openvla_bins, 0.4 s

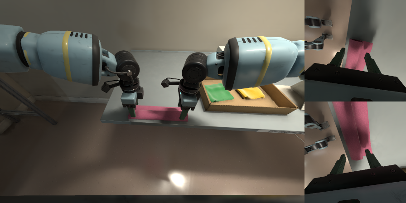R 128 40 476, 0 67 74, 6 -74 67, 60. L -79 31 483, 0 67 74, 7 -74 67, 60. Base. Head 0 49. Camera 435, 0 -66 -75

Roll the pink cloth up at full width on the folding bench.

127 128 126 135 128 128 139 128 128 126 136 128 128 139 128 128 128 128 128
